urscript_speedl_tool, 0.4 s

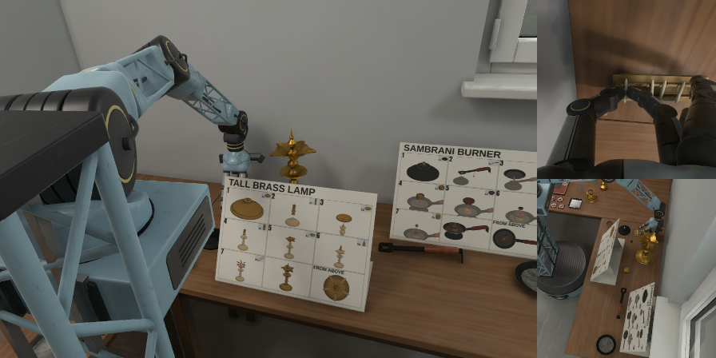R -163 771 1241, -1 100 -6, -20 -6 -98, 0, tips 0 -14 176, 30 108 170, 0 9 178, -30 114 166. Camera 805, -4 50 86, 100 7 0

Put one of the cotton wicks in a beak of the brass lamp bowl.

speedl(in_tool([0.000, 0.000, -0.025, 0.03, -0.01, 0.00]), a=5)
rq_move(255)
set_thumb([0.000, 0.000, 0.000])
set_index([0.000, -0.003, 0.004])
set_middle([0.000, 0.000, 0.000])
set_ring([0.000, -0.020, 0.011])
